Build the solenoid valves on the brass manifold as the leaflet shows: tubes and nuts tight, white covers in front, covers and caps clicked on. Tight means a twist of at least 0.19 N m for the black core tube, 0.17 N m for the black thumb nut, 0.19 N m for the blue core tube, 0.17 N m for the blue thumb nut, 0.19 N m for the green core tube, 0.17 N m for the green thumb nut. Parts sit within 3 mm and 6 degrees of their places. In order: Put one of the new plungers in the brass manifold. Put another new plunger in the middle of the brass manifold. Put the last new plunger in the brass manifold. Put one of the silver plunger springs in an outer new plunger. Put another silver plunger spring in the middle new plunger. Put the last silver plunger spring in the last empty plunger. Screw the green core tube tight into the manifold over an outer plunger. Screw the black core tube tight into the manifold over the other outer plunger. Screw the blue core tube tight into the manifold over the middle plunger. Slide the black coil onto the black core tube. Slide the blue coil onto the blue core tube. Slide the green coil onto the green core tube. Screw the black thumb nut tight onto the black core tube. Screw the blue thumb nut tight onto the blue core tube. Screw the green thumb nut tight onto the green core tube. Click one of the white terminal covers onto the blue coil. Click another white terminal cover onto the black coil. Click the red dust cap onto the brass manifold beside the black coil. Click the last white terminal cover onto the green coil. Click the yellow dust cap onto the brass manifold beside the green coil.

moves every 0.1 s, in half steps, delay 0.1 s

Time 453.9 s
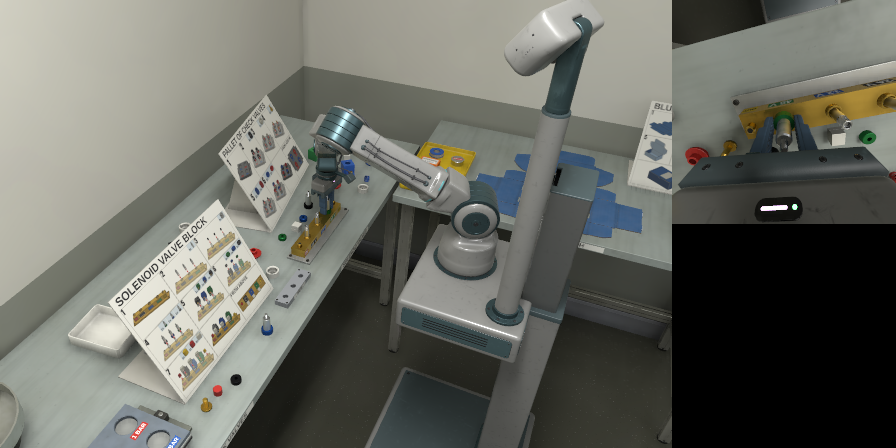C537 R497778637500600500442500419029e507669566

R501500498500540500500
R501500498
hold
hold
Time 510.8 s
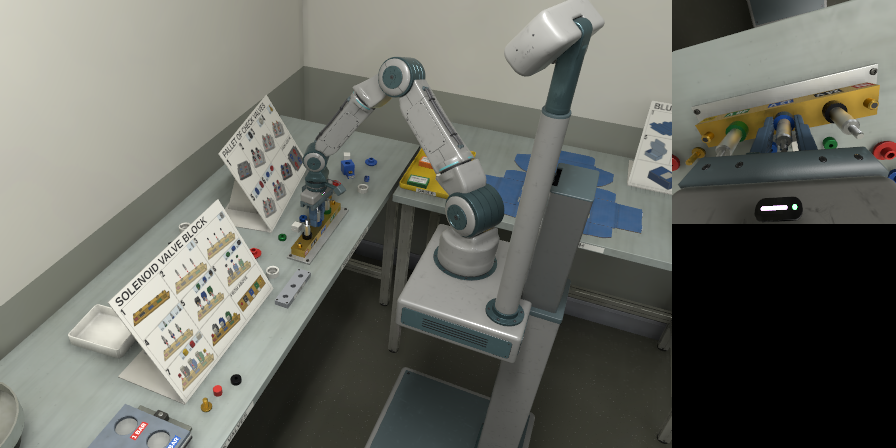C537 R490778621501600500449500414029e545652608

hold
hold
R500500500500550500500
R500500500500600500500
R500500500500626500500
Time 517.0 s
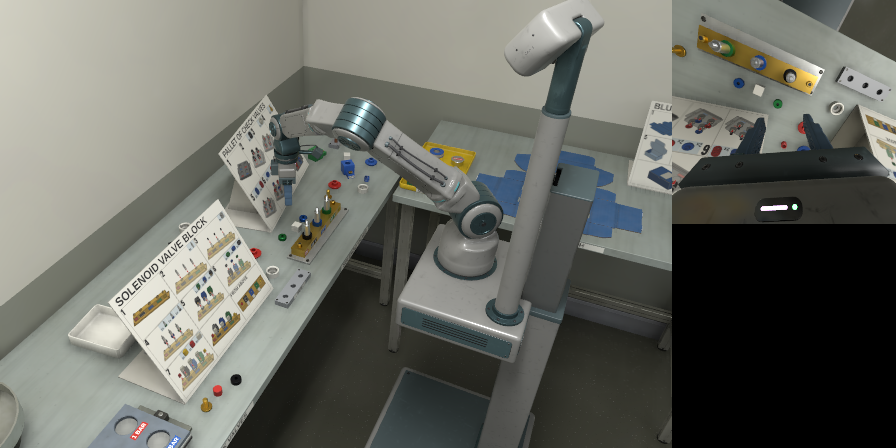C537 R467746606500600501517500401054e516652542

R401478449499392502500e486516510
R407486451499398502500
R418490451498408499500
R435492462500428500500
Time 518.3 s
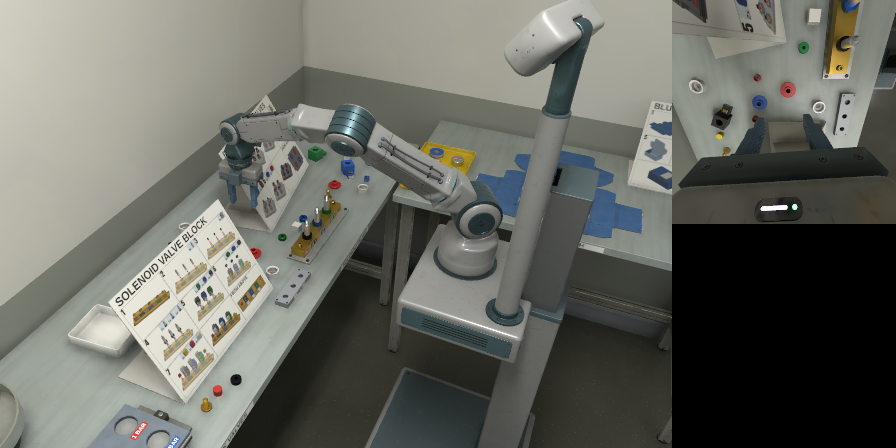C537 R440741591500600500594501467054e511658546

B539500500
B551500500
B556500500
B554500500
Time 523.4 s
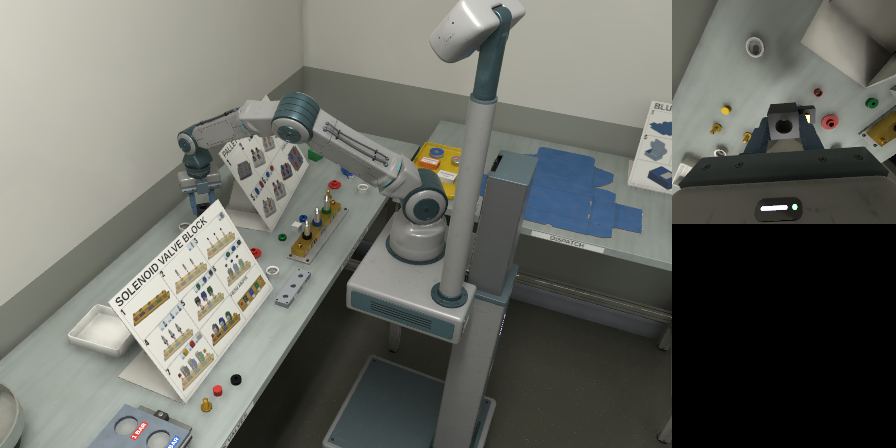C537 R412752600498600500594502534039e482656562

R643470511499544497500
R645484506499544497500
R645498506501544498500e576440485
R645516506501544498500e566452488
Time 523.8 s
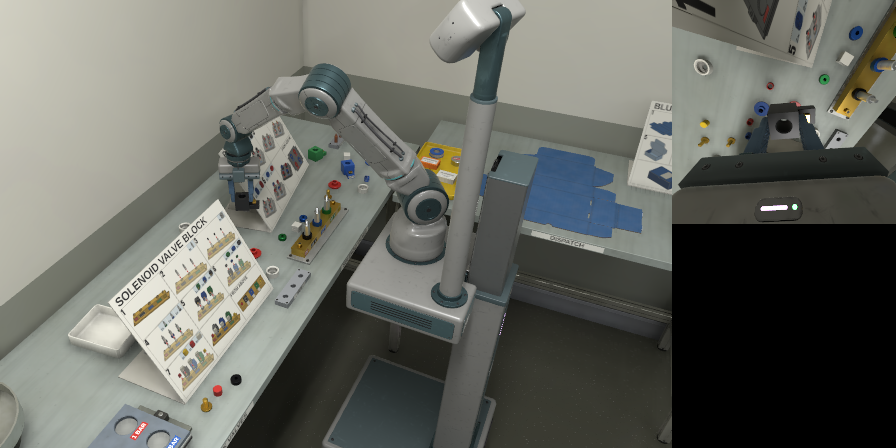C537 R440745603499600500600501503039e499638558

R643530505501542498500
R633538503499540497500
R618540504499534497500
R588532504501526498500
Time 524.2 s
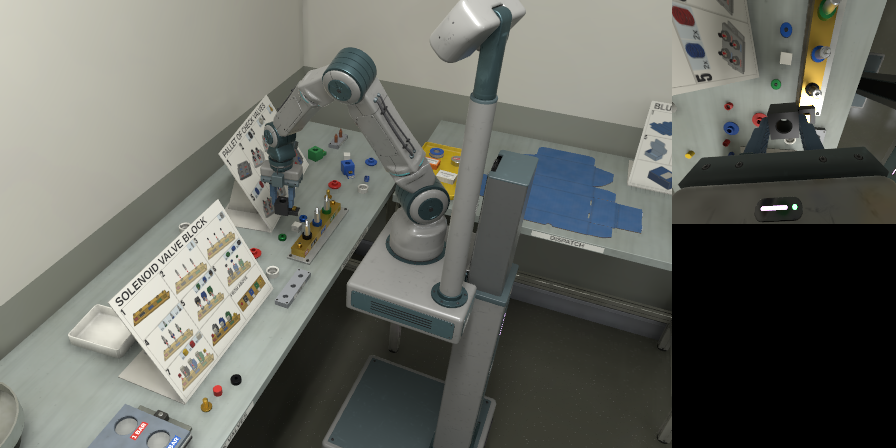C537 R469751604499600500596501474039e511630558

R556522503500518500500
R527510501
R510504502
hold
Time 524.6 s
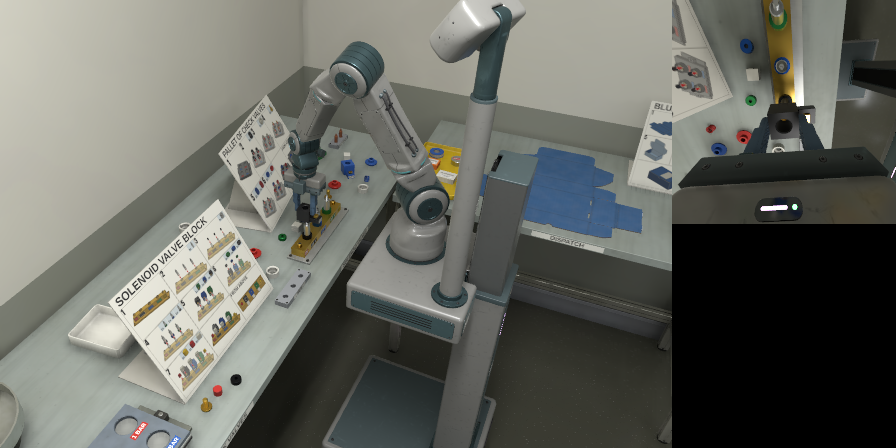C537 R482756604499600500592501461039e515628560

hold
hold
R500502500
R501506498
R501512498
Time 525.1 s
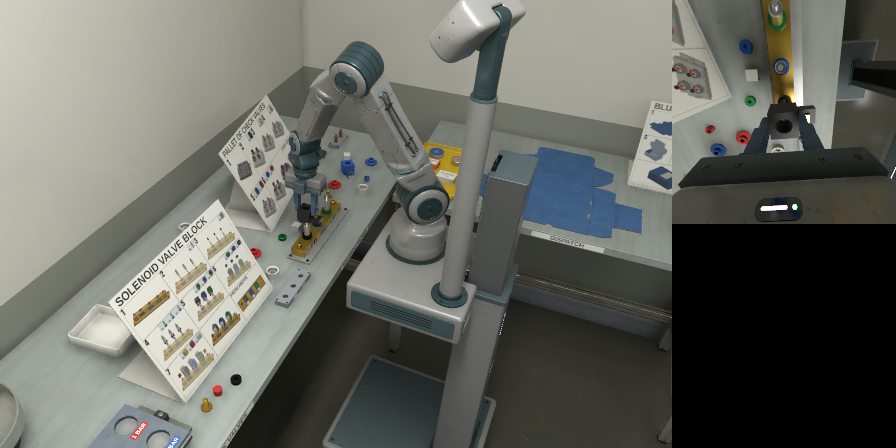C537 R482756604499600500592501461039e514628560

R501518498
R500522500
R500522500
R500524500
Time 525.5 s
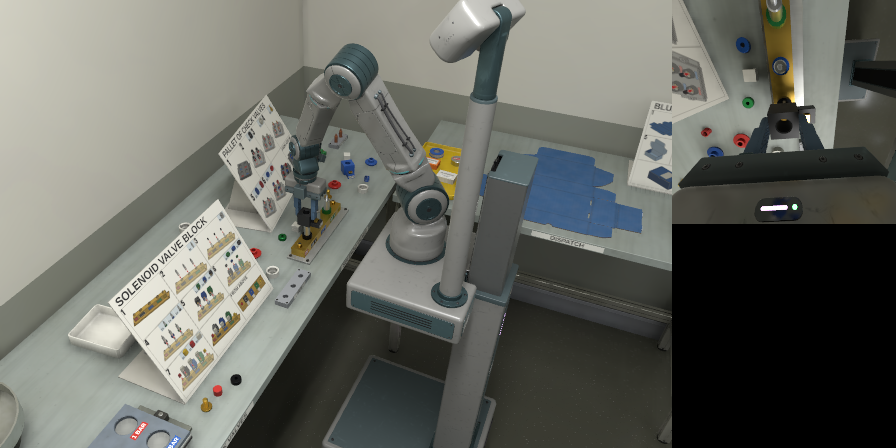C537 R482760604499600500592501461039e511630561

R502526501
R498530499
R498530499
R500526500
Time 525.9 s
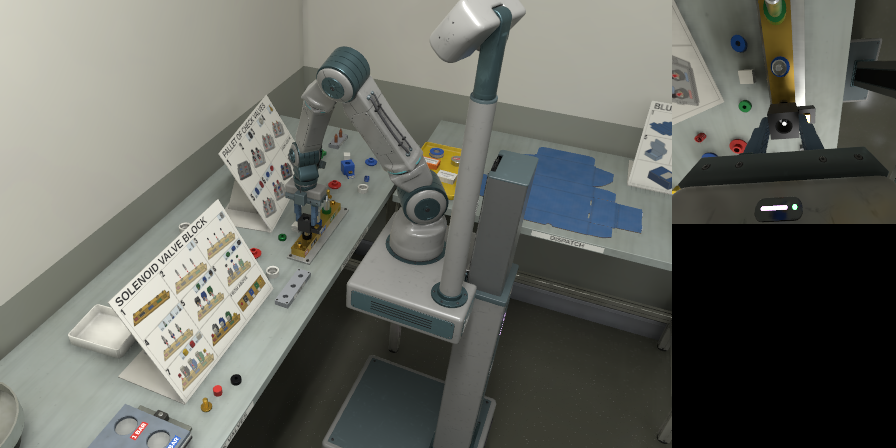C537 R483766604500600500592500461039e507632564

R500520500
R500514500
hold
R498502499
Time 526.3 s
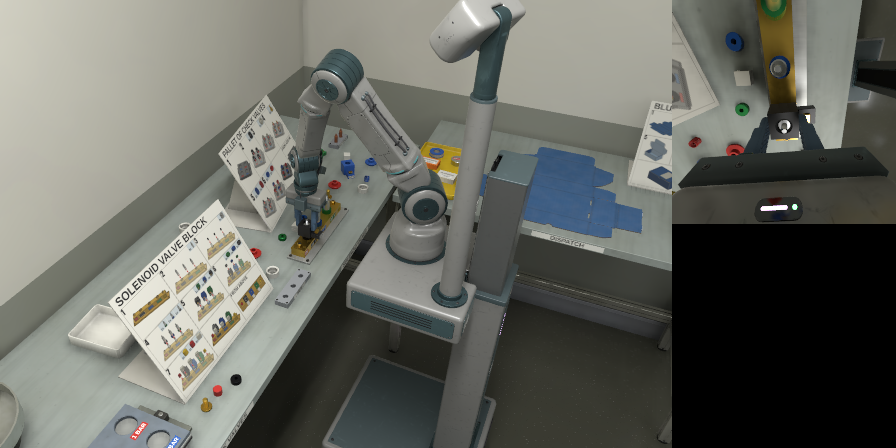C537 R483770604499600500592501461039e504635566

hold
hold
hold
R500500500500500500514
hold
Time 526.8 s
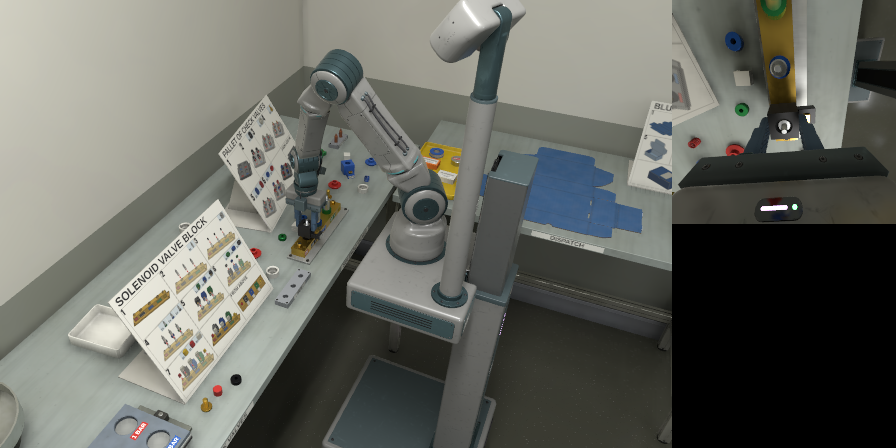C537 R482770604500600500592500461044e503635566

R500500500
hold
R500492500
R499478502
R504462512500498500500
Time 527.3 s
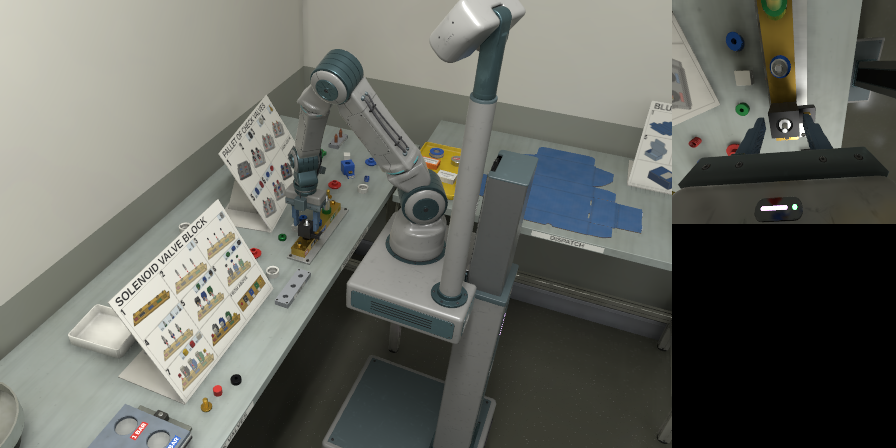C537 R482769604500600500592500461053e504635566

R511452534500494500500
R522452563497490501500
R531458596496484501500
R537472622495478502500
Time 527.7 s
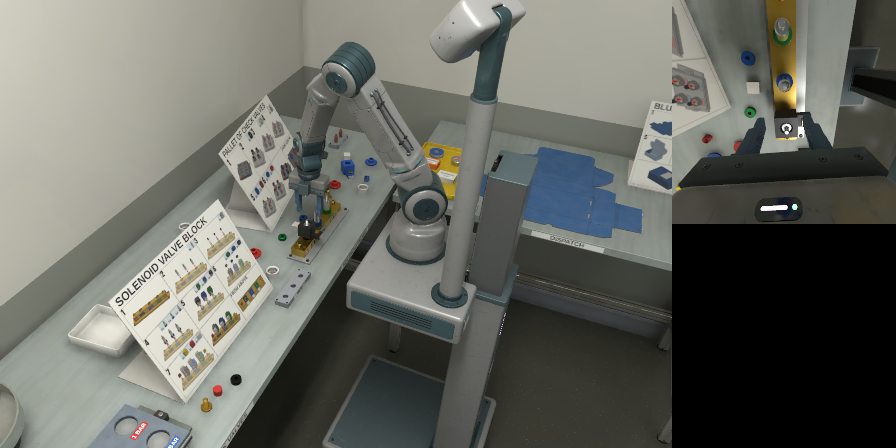C537 R485760613499600499594501466053e510631567

R541486638493474502500
R542500643494474500500
R540512642494474500500
R541520638496474501500e479552605
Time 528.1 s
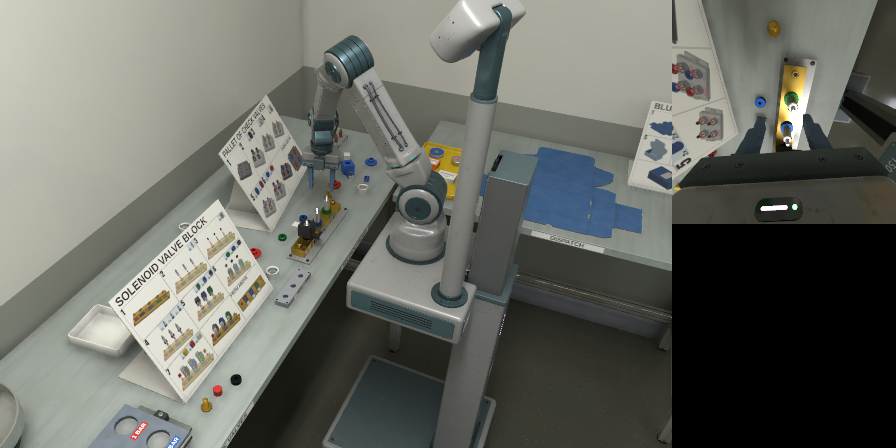C537 R494758641499600494599500483053e510633584

R544524637495474502500
R542526636496474501500
R539530640494474500500
R537534639494474500500
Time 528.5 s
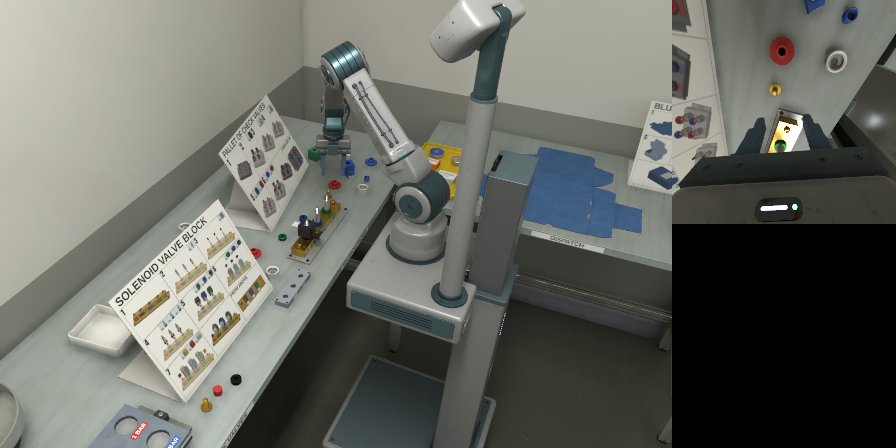C537 R503763669500599489600500502053e508644606

R539540638494474500500
R539542633496476501500
R534542629496478499500
R528534610498480499500
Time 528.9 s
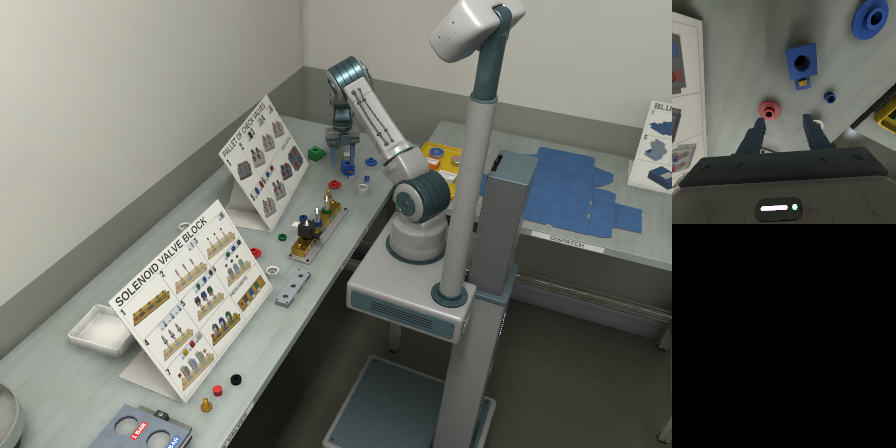C537 R511771697503599484598501520053e511663629

R520526580498484499500
R513514547
R506504519500496500500
R499500504
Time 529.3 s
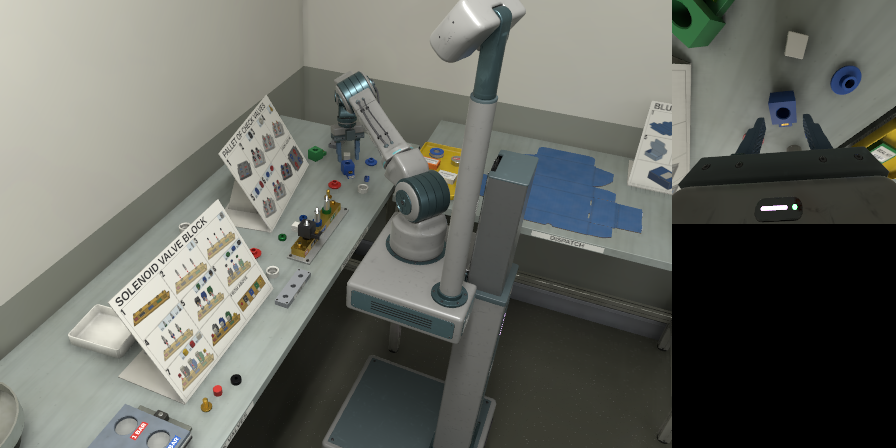C537 R515775712505598483596500529053e517679642

R498498499502500501500
hold
hold
R497516501e491514501
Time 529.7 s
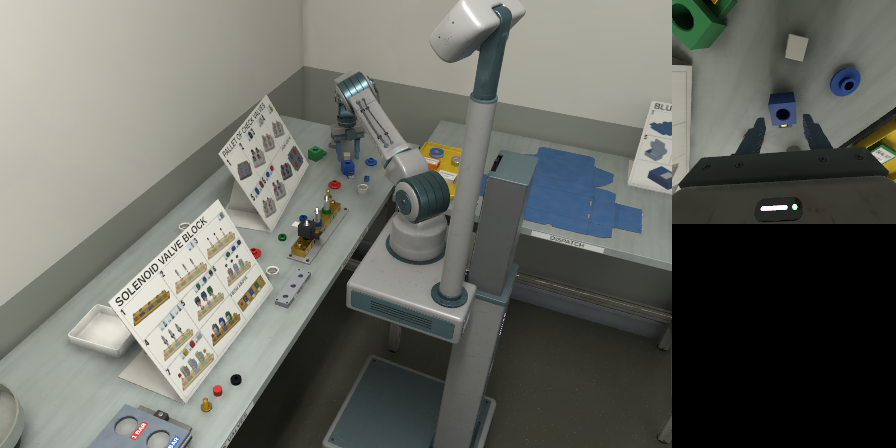C537 R515775712505599483596500529053e517679642

R496532501
R496544501
R497540501
R501530503
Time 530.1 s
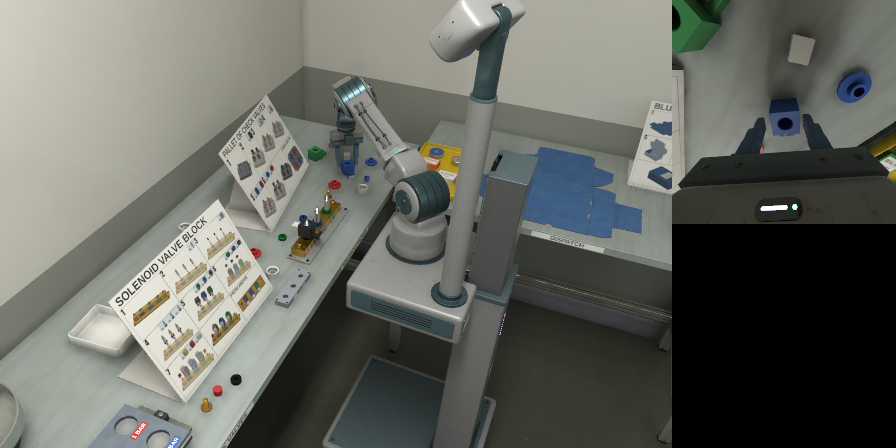C537 R514782712505598483596500529053e516683643

R501518503
hold
hold
R501500498500500500474
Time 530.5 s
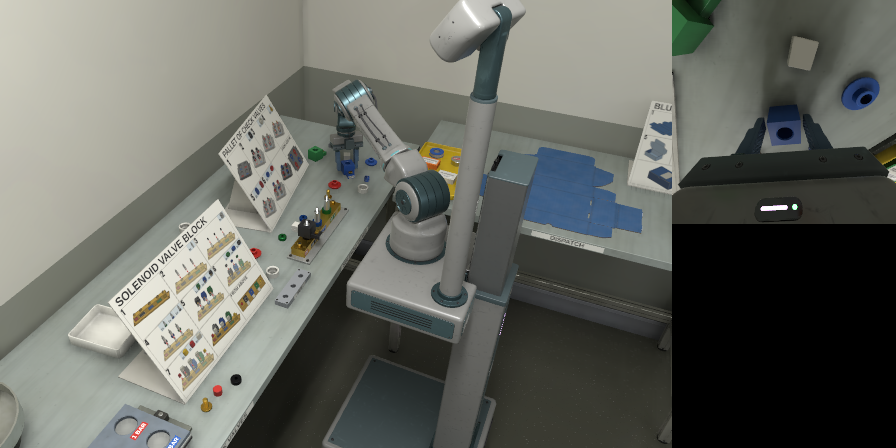C537 R514785712505599483596500529053e516686644

R500500500
hold
hold
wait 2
R501486498
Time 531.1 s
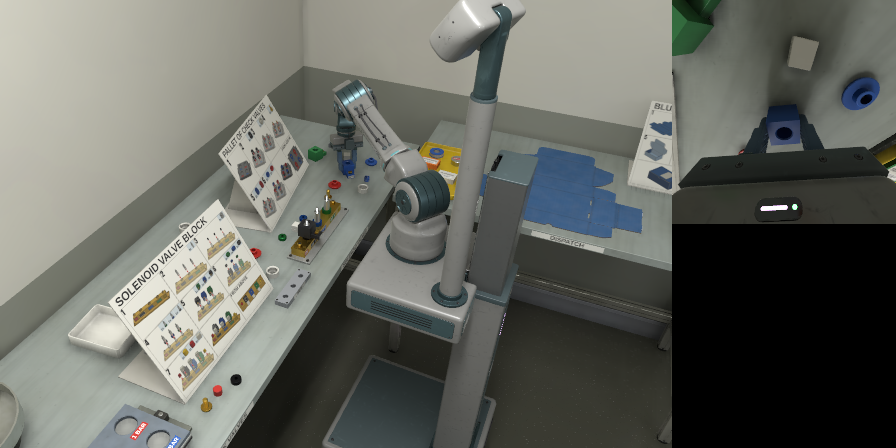C537 R514785712505599483596500529040e516686645

R501470496
R498448489500496500500
R494432476500492500500
R487418455500484500500
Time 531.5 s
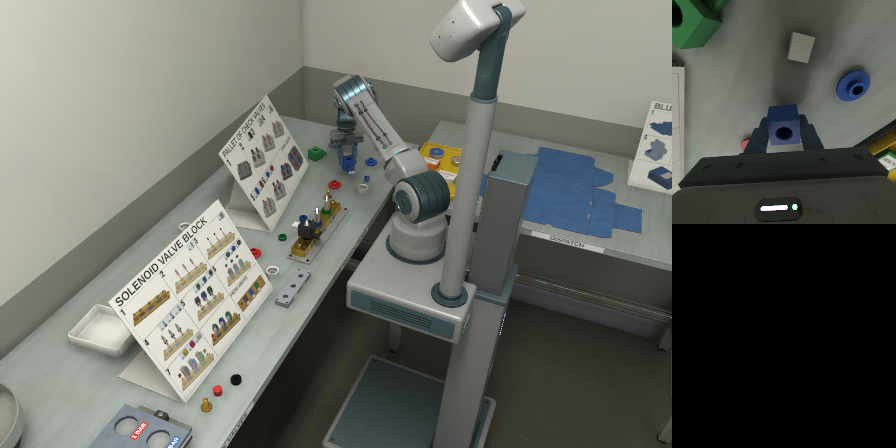C537 R514778711505599484595501531040e516682643

R485414431500478500500
R477422404500472500500
R473436386498468499500
R467452373498464499500
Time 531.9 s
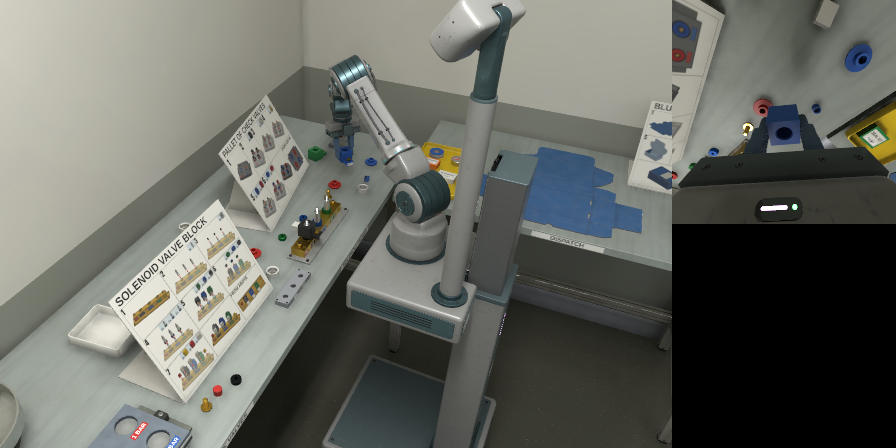C537 R510762696507599485589501546040e513662631

R465464368498464499500e487420402
R464474366499464497500
R462480363499464497500
R463482361498464499500
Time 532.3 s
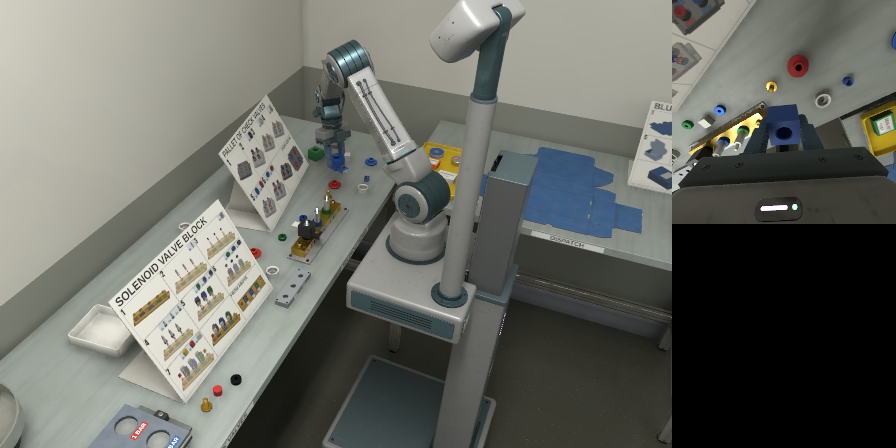C537 R503755669511599488575500567040e511645611

R466484360498466499500
R465492362500466500500
R462502363500466500500
R465514379498468499500
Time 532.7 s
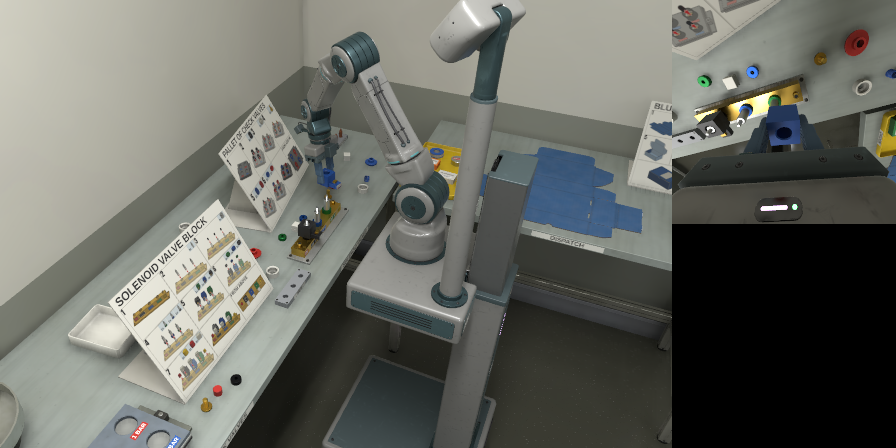C537 R496753641514599491556500583040e514633592

R472522401498472499500
R480524431498482499500
R488520457498488499500
R495512479
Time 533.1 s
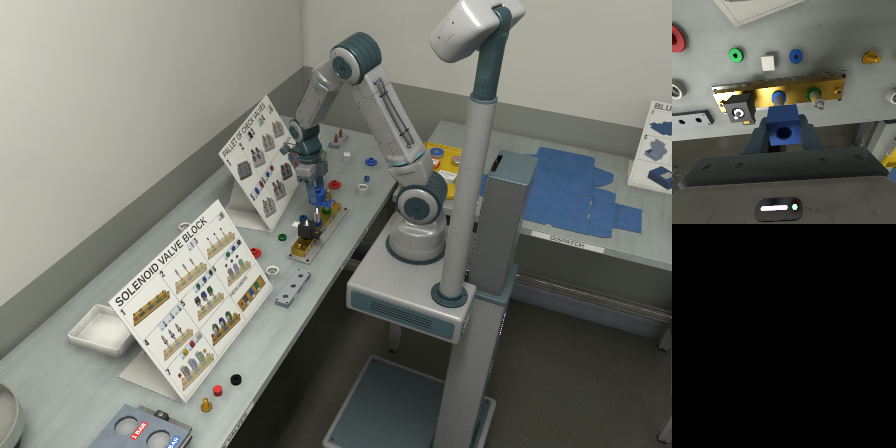C537 R490757622516598493541500591040e514630583

hold
hold
hold
R499502502
R499506502
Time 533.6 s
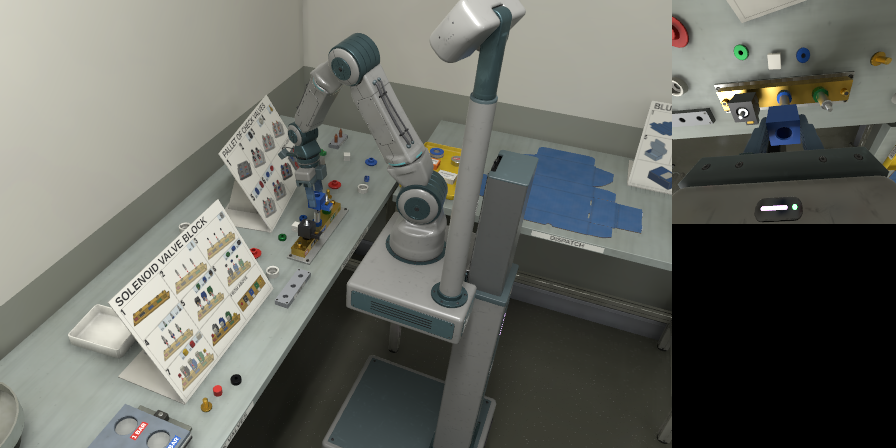C537 R490758620516598493539500592040e513631582

R501512503
R501516503
R500520500
R500522500
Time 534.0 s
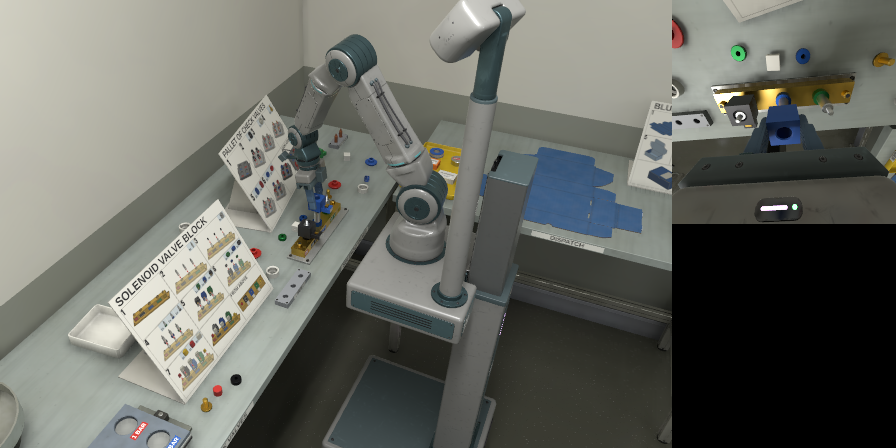C537 R490761621516598493539500592040e512632583

R500524500
R500526500
R500526500
R500530500
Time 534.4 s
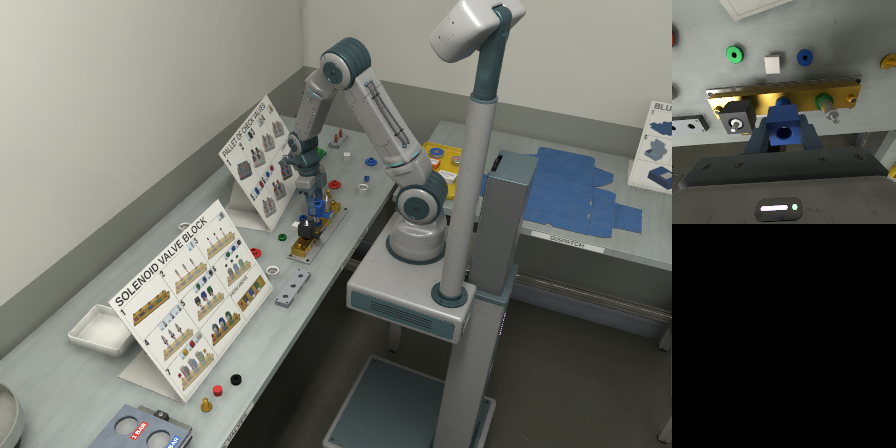C537 R490767621516598493539500592040e508635585

R500528500
R500524500
R500516500
R500510500
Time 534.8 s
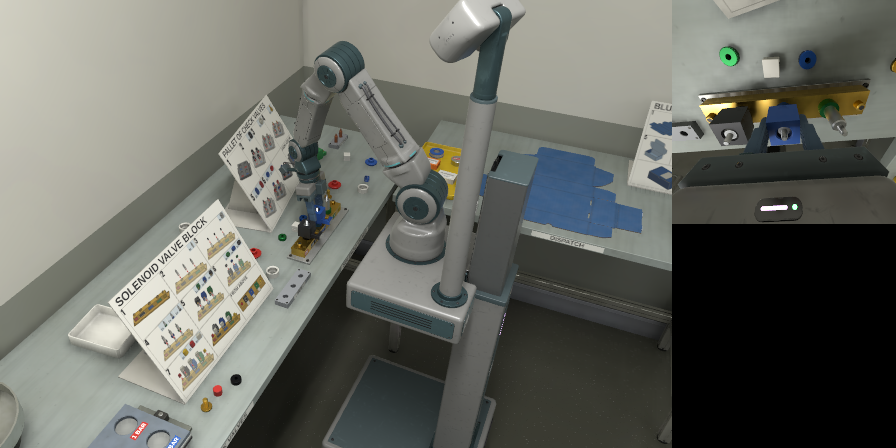C537 R490772621516598493539500592040e505638588

hold
hold
hold
R500500500500500500514
hold
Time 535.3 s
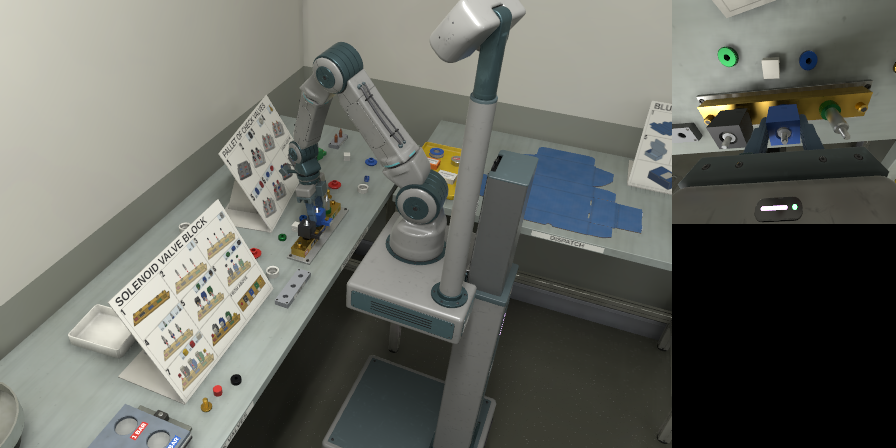C537 R490773621516598493539500592040e504639589

hold
R500500500
R500494500
R500480500
R502462501502502501500
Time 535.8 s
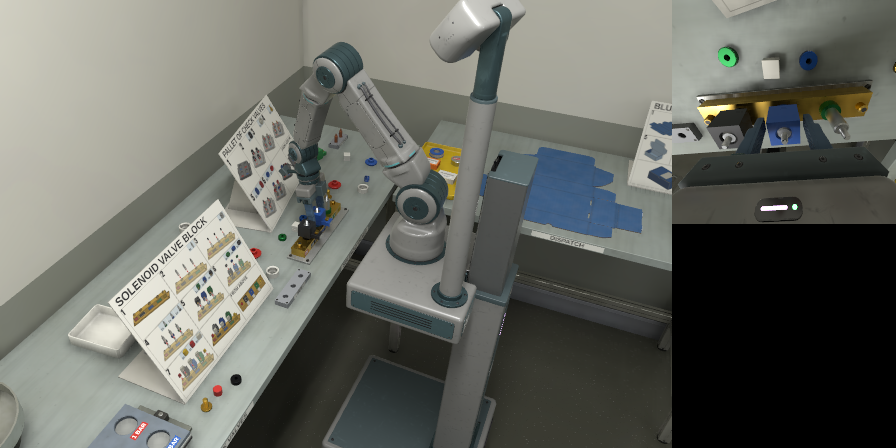C537 R490773621516598493539500592054e504638589

R501444503500506500500
R498434516500518500500
R496434539498538499500
R494448568497562497500
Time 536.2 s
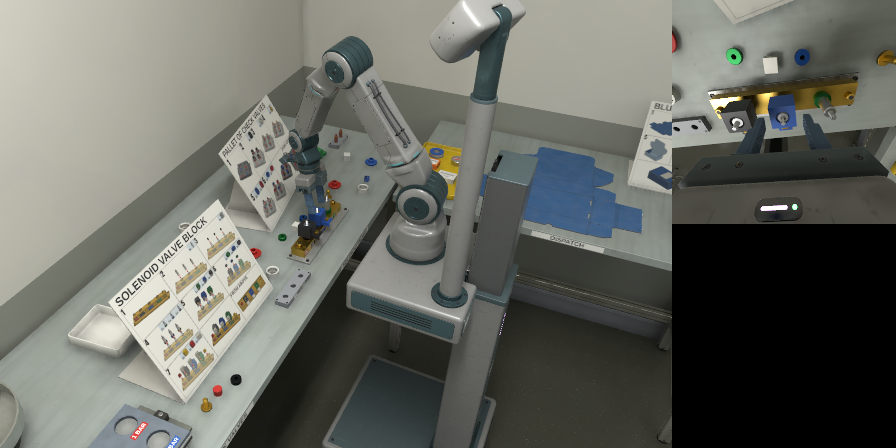C537 R490762622515598492545500590054e511633585

R494468593495584496500
R493488612495600496500
R496504622496608499500
R497510626496610499500
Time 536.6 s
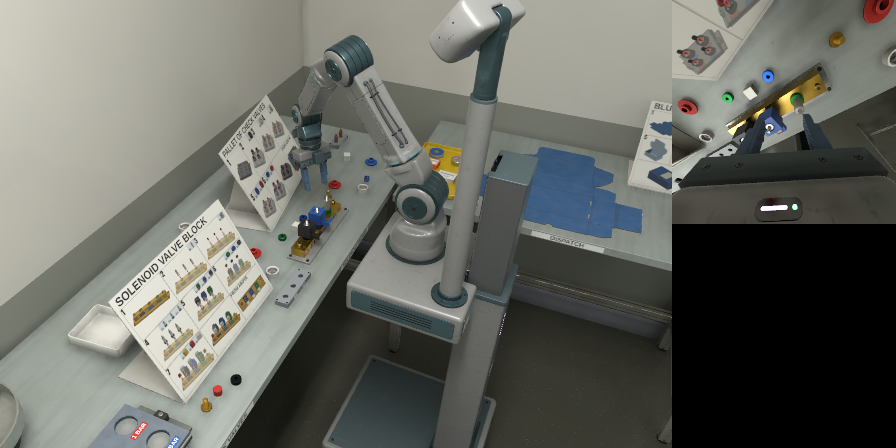C537 R489755639510598482585501553054e509636592

R496512628494610500500
R495512630496610501500
R497512633495610502500e489566577
R495512632497610503500
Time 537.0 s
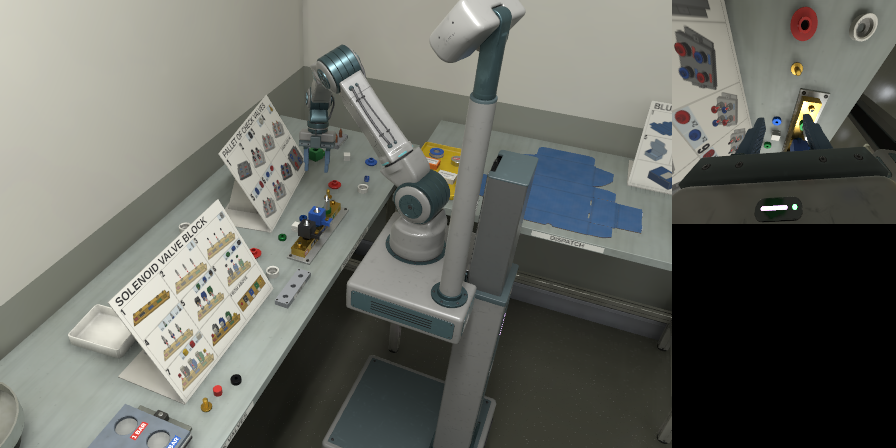C537 R488757666494597476597500477054e505649609

R494516634496610505500
R492520633498612506500
R492524633500612506500
R488530632500612506500
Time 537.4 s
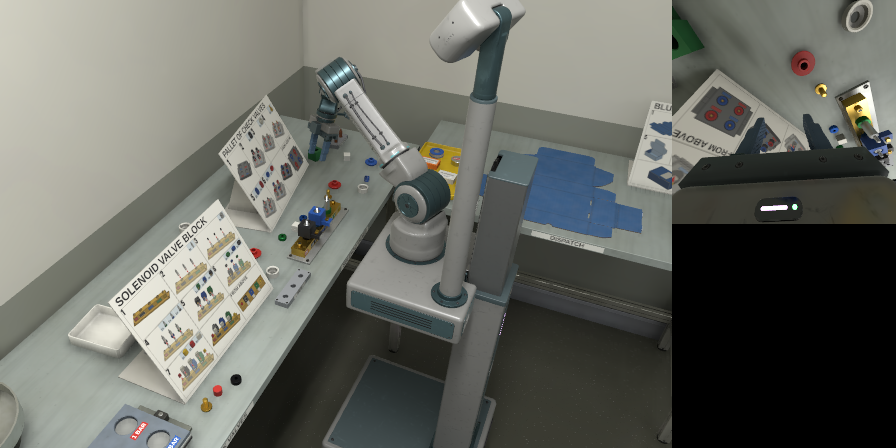C537 R487760693476596485552500415054e505663624

R485536631502612507500
R486536627502608505500
R489532619504600506500
R493526602505584504500
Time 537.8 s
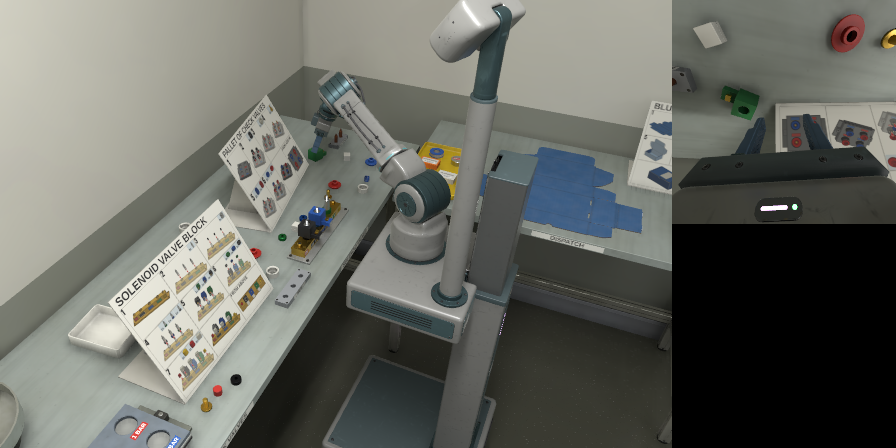C537 R485767719469595507477499403054e505678634

R496520575505562504500
R496512545504538501500
R499504521
hold
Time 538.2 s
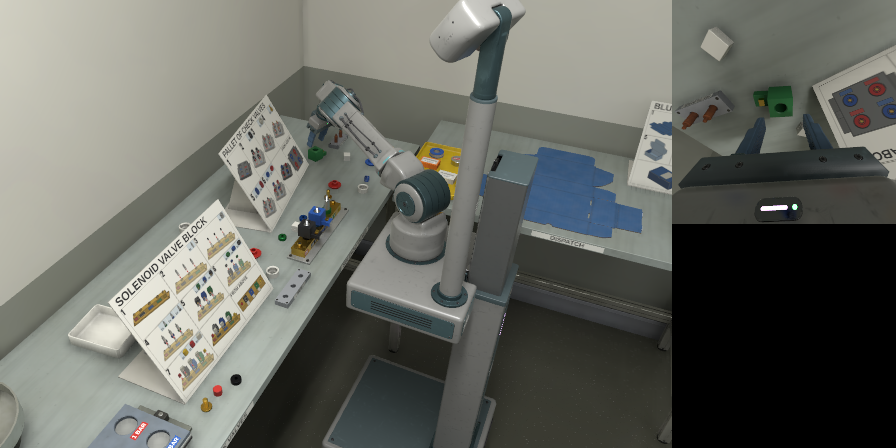C537 R484771736474594521436500423054e506689639

R500500500502500501500
hold
hold
R497516501e494516500
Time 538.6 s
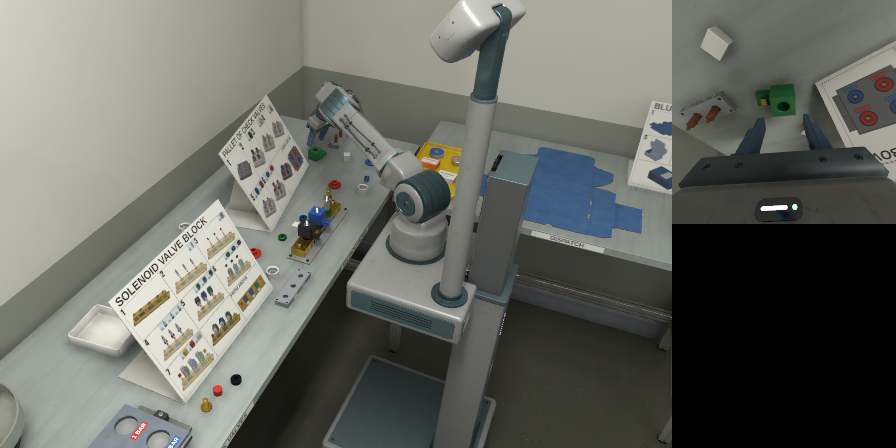C537 R484771736474594523435500424054e506690639

R496534501
R496546501
R497542501
R502530501
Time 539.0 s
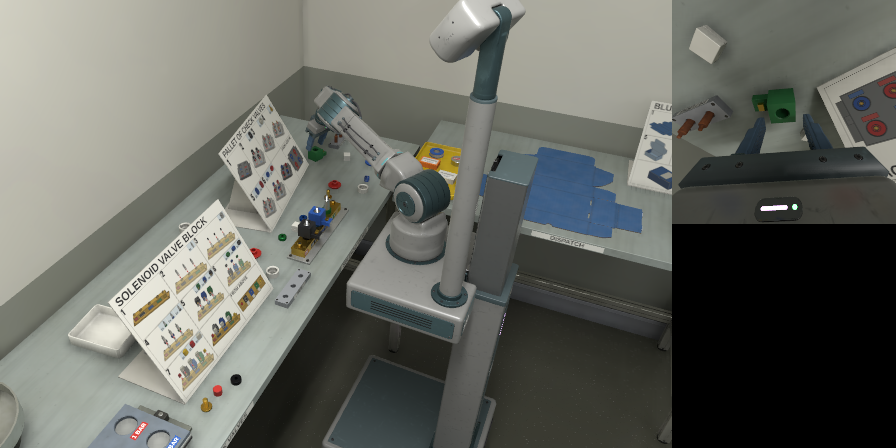C537 R483777736474594523435500424054e505694640

R500516500
R500506500
hold
hold
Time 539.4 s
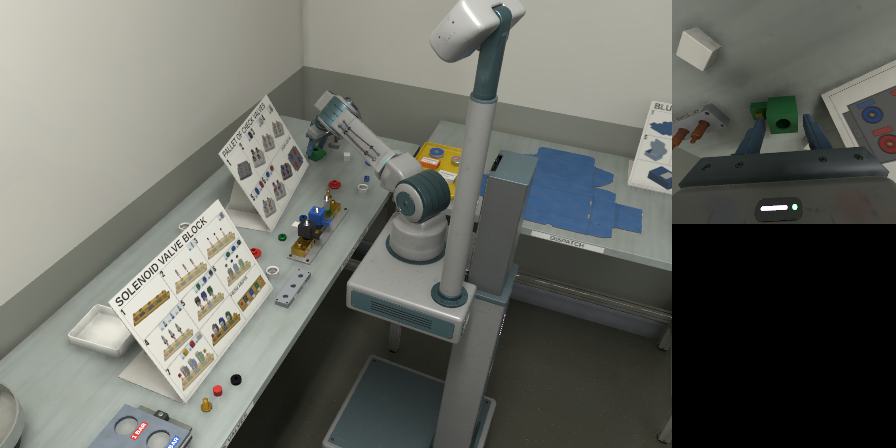C537 R483781737474594523435500424054e505696641

R500500500500500500474
hold
hold
hold
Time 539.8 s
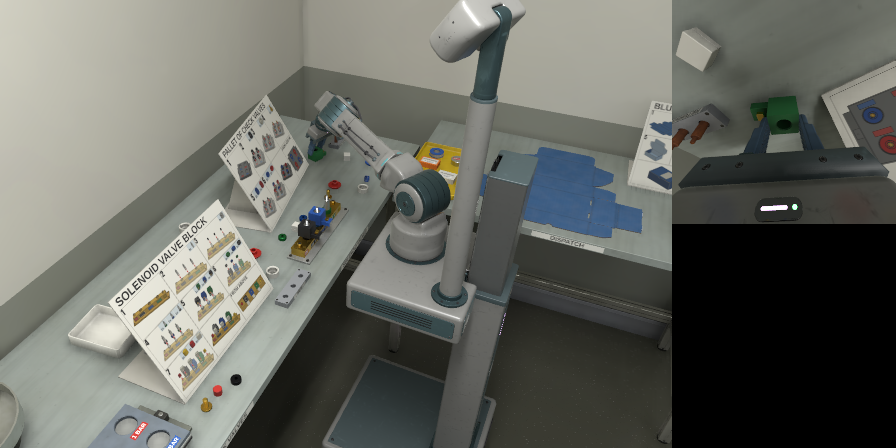C537 R483781737474594523435500424040e505697641

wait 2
R500486500
R501470498500498500500
R500446494500488500500
R503432486500474500500
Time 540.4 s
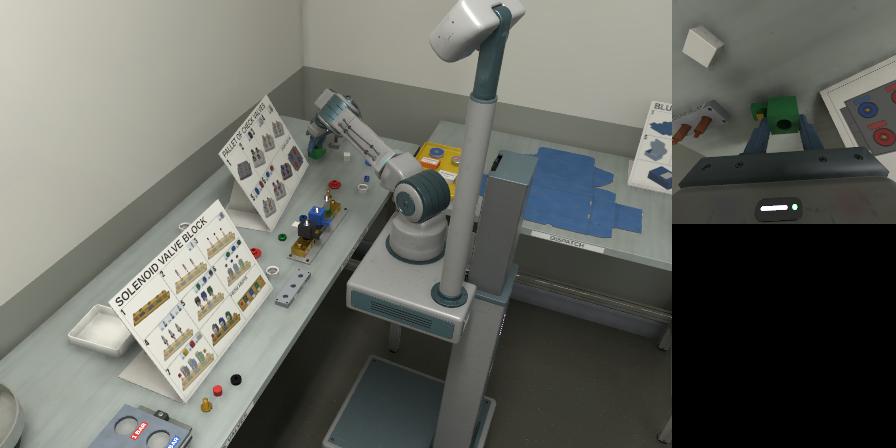C537 R483778736474594522436500424040e505695640

R505426470500448500500
R506428453500424500500
R509430441500404500500e528454499
R511434434500392500500e528466504
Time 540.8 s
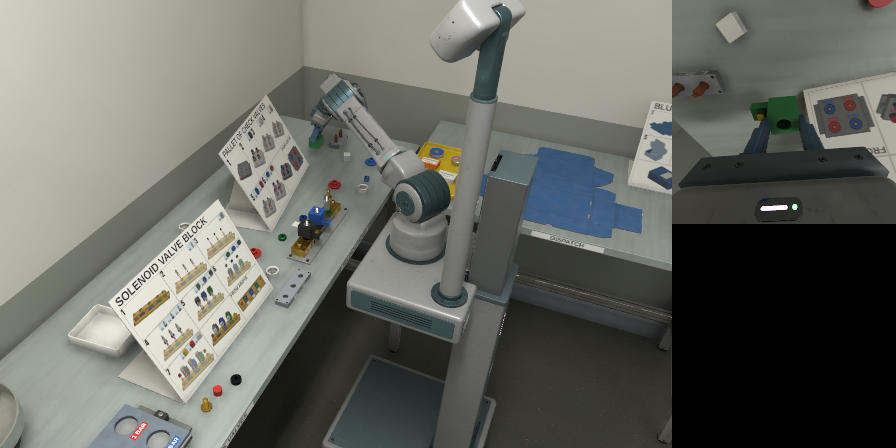C537 R484763729467594511472501404040e509684639

R513436428498384499500e524472504
R515438424498382499500
R517448419498384499500
R516460414498384499500
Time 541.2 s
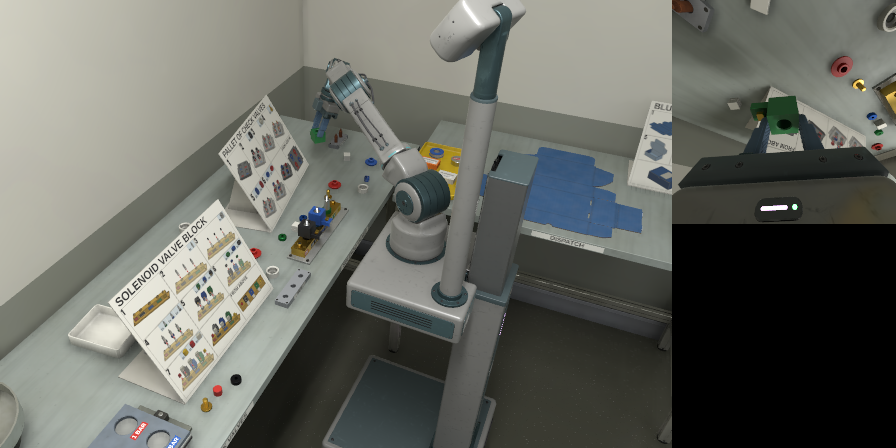C537 R487750715470594484550501413040e513677639

R516468410500384500500
R519474407500384500500
R518478404498384499500
R519478407499382497500e464446434
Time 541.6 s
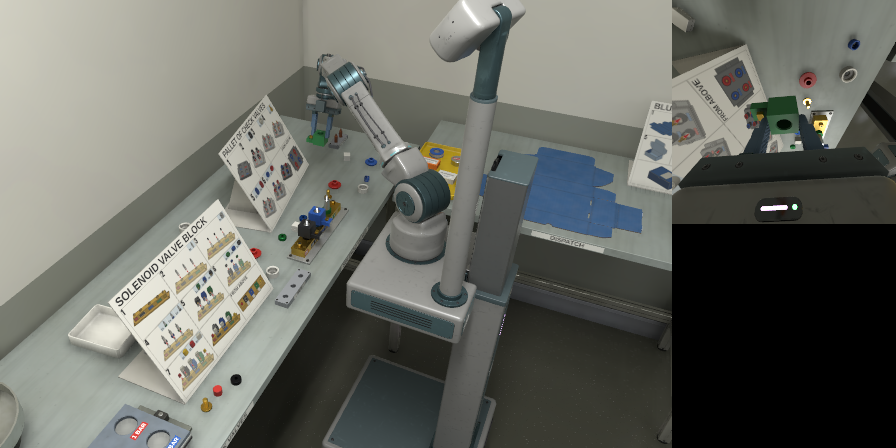C537 R490744696491594468597502476040e511668633

R518480409499382497500
R519480411501384498500
R520482416501384498500
R519488420501384498500
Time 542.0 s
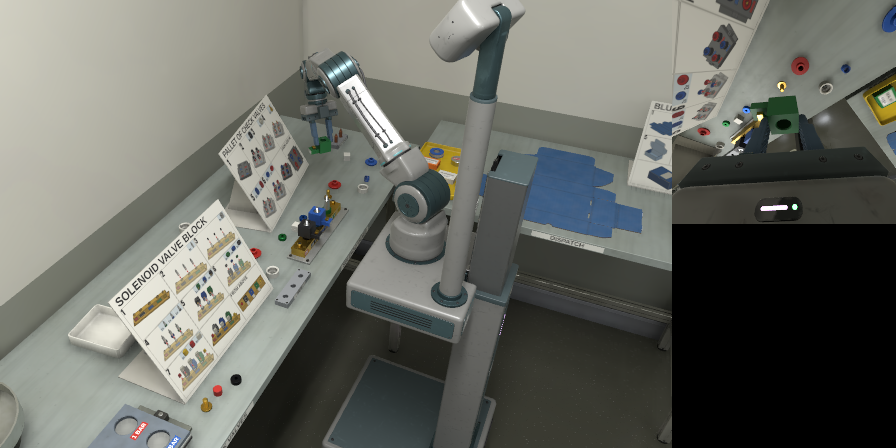C537 R494741678518594472584501555040e505655618

R513500422499382497500
R511512423499382497500
R510524427500384500500
R507534428500384500500
